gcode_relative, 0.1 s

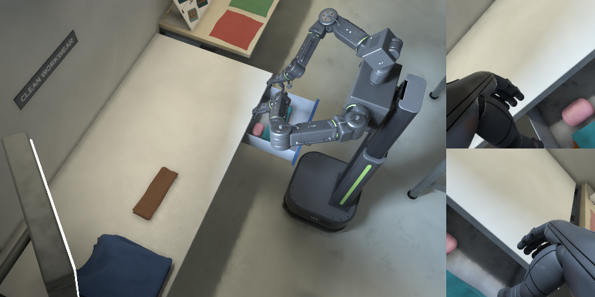R 479 -87 892, -13 0 -99, 99 1 -13, 59, tips 12 3 104, 17 74 106, 4 75 105, -11 75 102, -22 73 92. L 481 97 893, -13 0 -99, -99 -2 13, 58, tips 13 -4 105, 18 -75 106, 3 -74 105, -10 -75 102, -22 -74 92. Base. Camera 246 1280 2641, 17 -46 -87, -92 -40 3

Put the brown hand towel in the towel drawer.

T1 G91 G1 X0.0 Y0.0 Z0.0 A0.0 B0.0 C0.0 S58.6
T2 G91 G1 X0.0 Y0.0 Z0.0 A0.0 B0.0 C0.0 S58.5
M100 (base) 1.7 21.8 0.0
